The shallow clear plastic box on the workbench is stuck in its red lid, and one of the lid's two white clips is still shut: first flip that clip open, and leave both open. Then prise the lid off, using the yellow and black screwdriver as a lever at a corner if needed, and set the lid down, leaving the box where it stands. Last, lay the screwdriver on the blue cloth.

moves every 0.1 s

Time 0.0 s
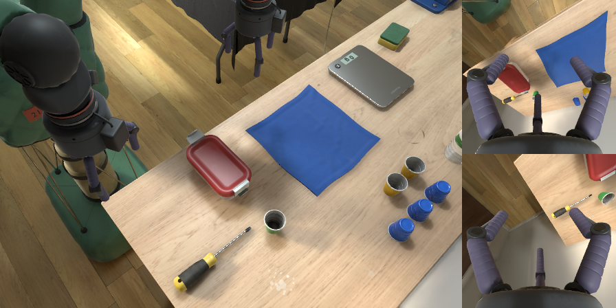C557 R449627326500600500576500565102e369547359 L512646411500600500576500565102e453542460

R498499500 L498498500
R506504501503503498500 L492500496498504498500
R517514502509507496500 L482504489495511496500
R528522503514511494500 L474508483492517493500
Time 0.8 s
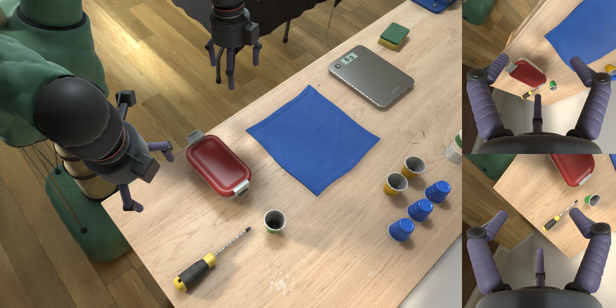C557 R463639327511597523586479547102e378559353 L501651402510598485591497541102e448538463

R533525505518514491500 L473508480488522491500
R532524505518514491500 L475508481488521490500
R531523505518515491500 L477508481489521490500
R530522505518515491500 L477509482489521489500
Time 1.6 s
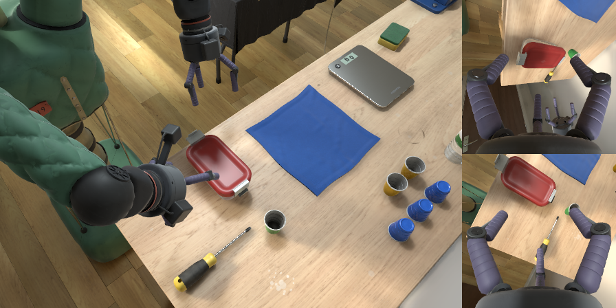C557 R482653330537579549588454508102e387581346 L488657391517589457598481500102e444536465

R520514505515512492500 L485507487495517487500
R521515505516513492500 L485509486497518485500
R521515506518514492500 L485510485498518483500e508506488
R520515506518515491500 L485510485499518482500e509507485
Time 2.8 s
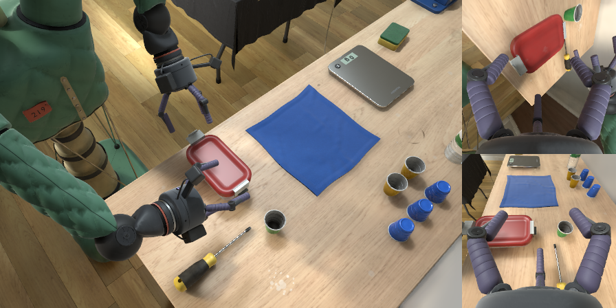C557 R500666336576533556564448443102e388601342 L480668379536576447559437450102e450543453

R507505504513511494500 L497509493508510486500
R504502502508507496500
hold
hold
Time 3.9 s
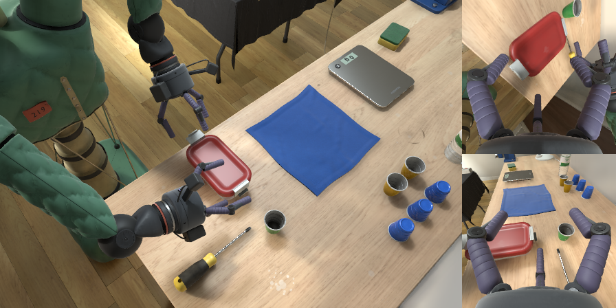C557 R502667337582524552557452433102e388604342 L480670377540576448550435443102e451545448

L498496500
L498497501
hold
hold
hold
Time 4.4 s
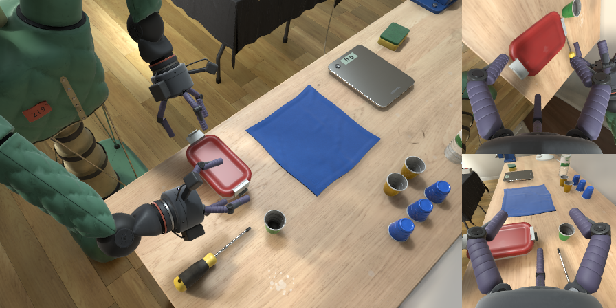C557 R501667337582524552557452433102e387603342 L480669377540576448550435443102e451545449

R502507503 L501515499502500500500
R505516505 L504532498503500500500
R508524508 L507546495504499501500
R510527508 L510549492504499501500
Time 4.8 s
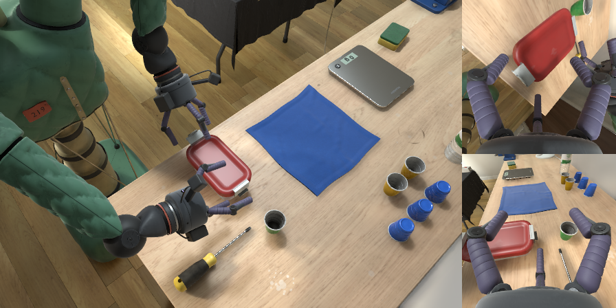C557 R503672339582524552557452433102e389607343 L481679376539578451550437441102e455551444

R510527509 L512545488
R510525510 L513539486
R513518513 L510531487
R516511517 L507524490
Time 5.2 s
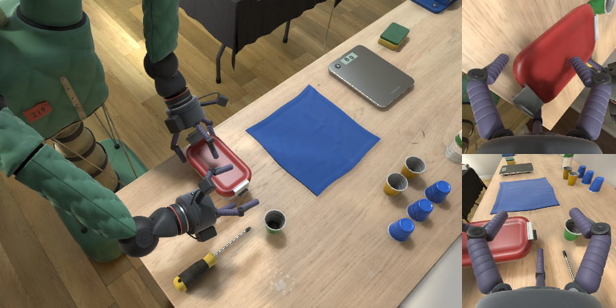C557 R507680342582524552557452433102e392617346 L485692372539579453551438440102e461562437

R518504518 L503519495
R517499517 L501514498
R512494512 L499509499
R508490506500501500500 L498508500
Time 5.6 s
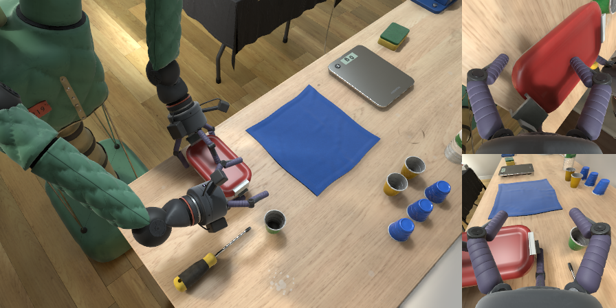C557 R512680347582524552557452433102e396620350 L486695371541577451550436441102e463567435

R505489501
R504489497
R504489495
R504486494
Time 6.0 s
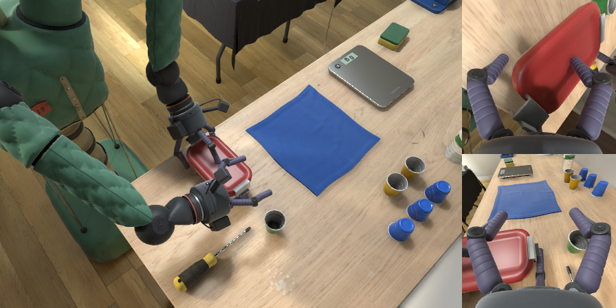C557 R514678346582524552557452433102e396620351 L487695371542576450549435442102e463567435

R504483494
R502483496
R501485499
R500486500
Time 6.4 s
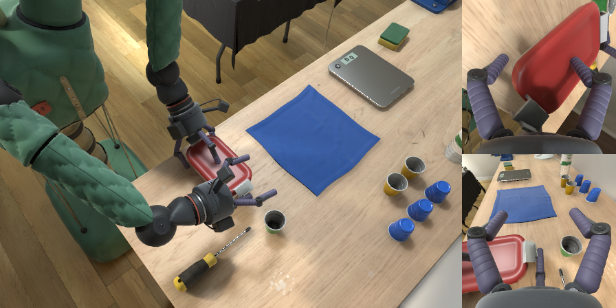C557 R516673344582524552556451433102e397619351 L487695371542576450549435442102e463567435

R499488501
R498490501
R498493501
hold
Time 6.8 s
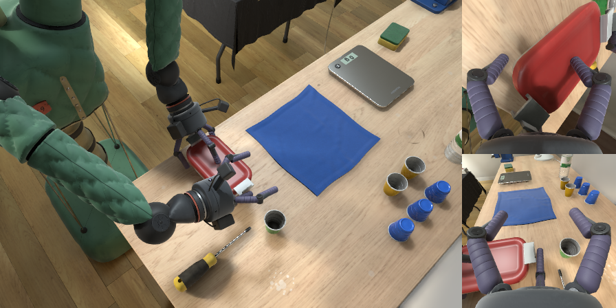C557 R516670344582524552556451433102e397617350 L487695371542576450549435442102e463567435

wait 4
R499499501
R499499500
hold
hold
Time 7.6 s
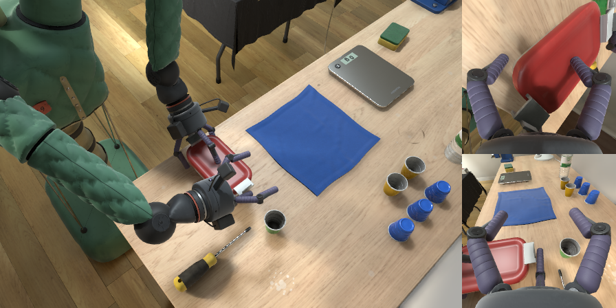C557 R516670344582524552557452433102e397617350 L487695371542576450549435442102e463567435

hold
R501492497498500502460 L497501501
R503486495496499505460 L498496500503499502500
R501480492492498510460 L499495500500499500500
R495479492489497515500 L499495499496499496500
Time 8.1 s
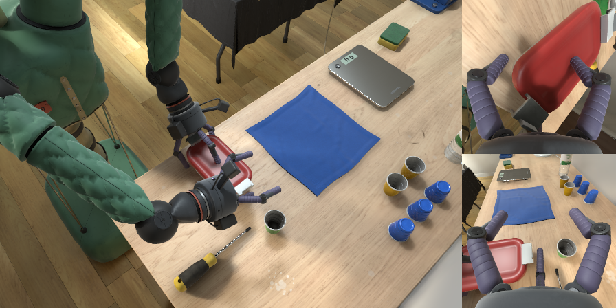C557 R517668343580530552559452435102e397615351 L486694371541577451550436442102e463567435

R486481495487497518500 L500495499492500493500
R478485499486497519460 L499494499490500491500
R471491505485497520467 L499495499488500490500
R466497510485497520500 L500495498488500489500
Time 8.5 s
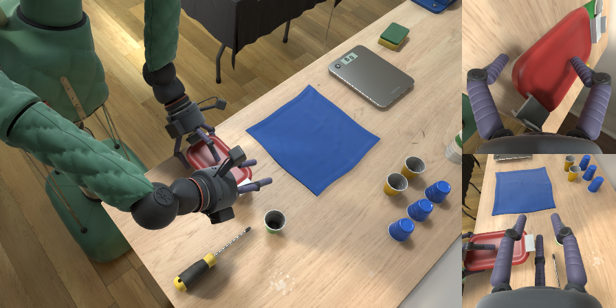C557 R512664342571551548570456444043e396600350 L487693370548569445545427448102e464570435

R462503514485496520500 L500496498487500490500
R460507518485496520500 L500496498487500489500
R460512519485496520500 L499496498487500490500
R461517520485496520500 L500496499488500489500
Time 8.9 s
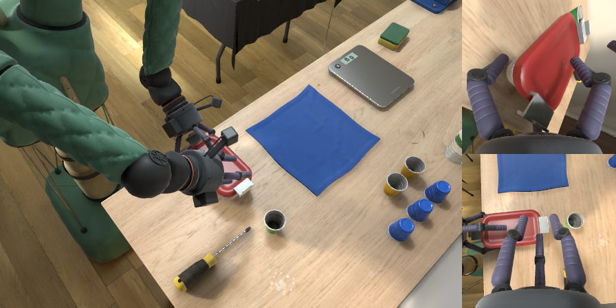C557 R501666346556572541580464453043e393584352 L487693370554555437536417458102e466576435

R464522520485496520500 L500495499488500490500
R467526518485496520500 L500496499488500489500
R473530516486496521500 L500496499488500490500
R480532512486497520500 L499496498488500490500
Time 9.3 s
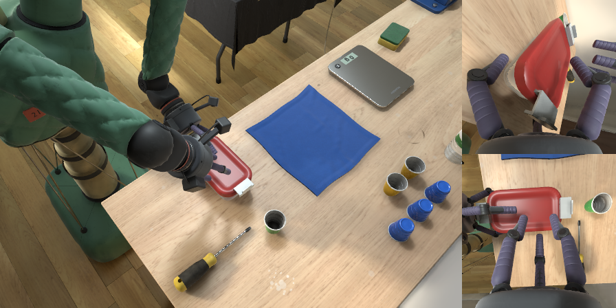C557 R491673352538587530589475461043e394578357 L488692369560540431526409469102e468584435

R487530508490498515500 L499496499491500493500
R493525504
R496517501
R497512500
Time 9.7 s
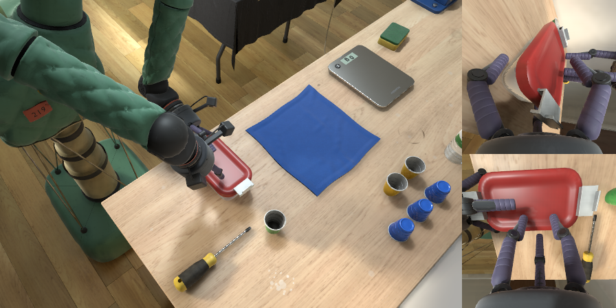C557 R488682354526594523592483465043e398582360 L488691369562532428521405476102e469589434

R498506500499500500500
L499499500500500499500
hold
hold
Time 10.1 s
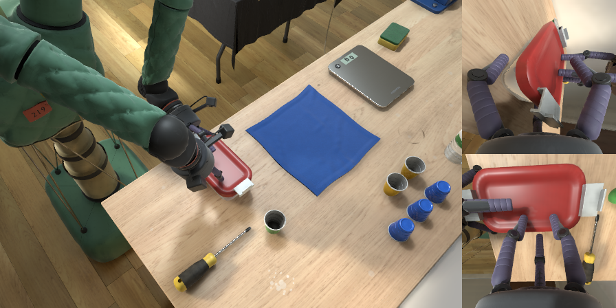C557 R488684353526594522592483465043e398583360 L488691369562531428520405477102e469590434

hold
R499500501500500500490 L499499500500500500473
R499500500500499500490
R499501500500499500490 L499500500
hold
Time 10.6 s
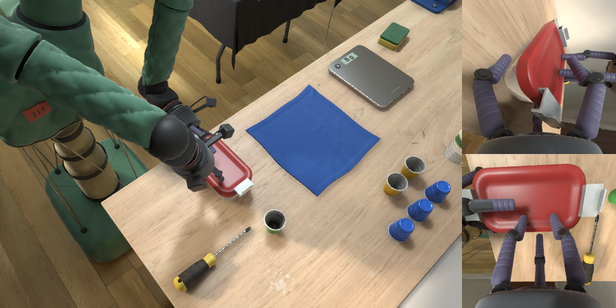C557 R488684353526594522592483466043e398583361 L488692369562531428520405477089e469590434

L499500500
R498500501500500500490 L499500500
R498500500500500500474
R498499500
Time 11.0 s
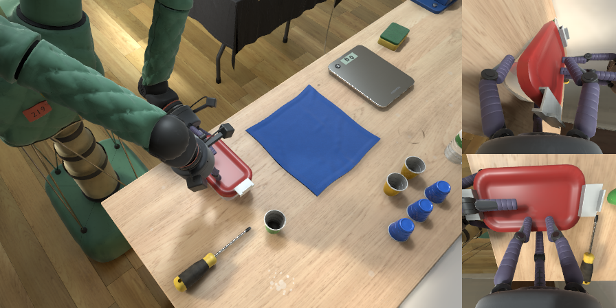C557 R488684353526594522592483466027e398584360 L488692369562531428520405477088e469590434

R498497501
R499495502
R499493502
R499492502
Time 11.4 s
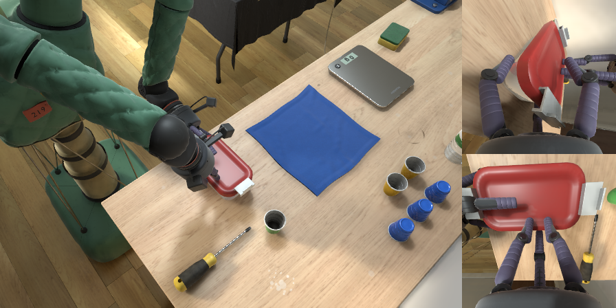C557 R488683353525594522592483466021e398583361 L488692369562531428520405477088e469590434

R499491501
R499494501
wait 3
L498499499500500500514
R499497501
L498498499
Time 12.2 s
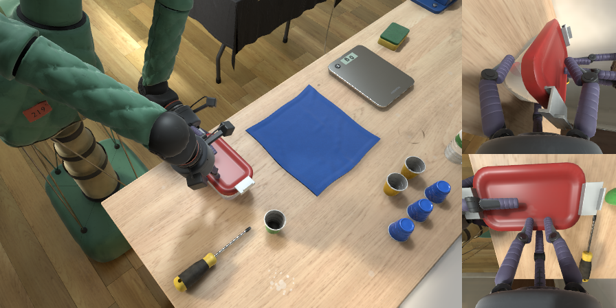C557 R488682353525594522592483466021e398582361 L488692369563531428520405477088e469590434

L497497500
L493495504
R498496501 L488492510
R499495500 L481488519
R498493500 L475484528
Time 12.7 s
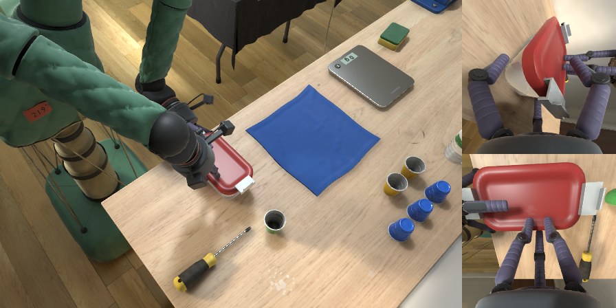C557 R488681354525594522592483466021e398582361 L486691371562531428521405477101e469589435

R497487499 L472480532
R494482497 L472475533501500500500
R482484489 L482461525506499503500
R468490480 L494447516512499507500
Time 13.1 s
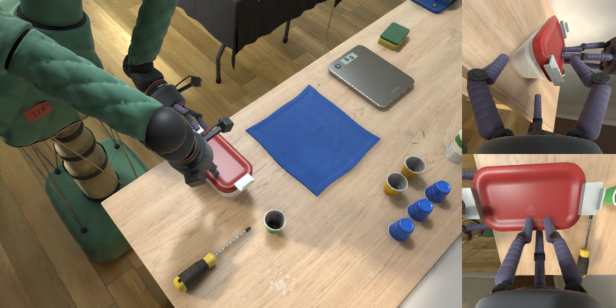C557 R487677353526594522592483466021e396579360 L478684381562533429521405475102e467582441

R456498472 L504437504516500511500
R450501467 L507436495518502514500
R448504467 L507442482516506517500
R451507469 L507451469513509519500
